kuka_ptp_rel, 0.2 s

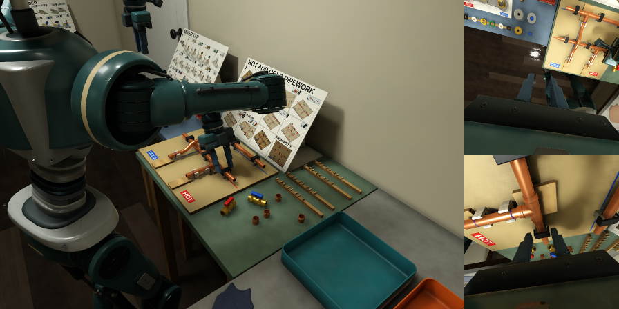R joints 81 30 -113 98 80 -90 4, 388 -205 52, -17 -40 -90, 92 -39 0, 37. L joints 130 34 -117 99 -58 84 32, 444 151 363, 0 0 -100, -40 -92 0, 30. Torso joints 470. Base. Camera -301 -658 683, 70 43 -58, 53 -85 1

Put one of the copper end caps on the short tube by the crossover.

R: PTP_REL {A1 0.96, A2 -0.03, A3 0.44, A4 0.31, A5 0.85, A6 -1.52, A7 -0.09}
L: PTP_REL {A1 -0.02, A2 -0.02, A3 -0.01, A4 -0.05, A5 0.00, A6 0.00, A7 -0.03}
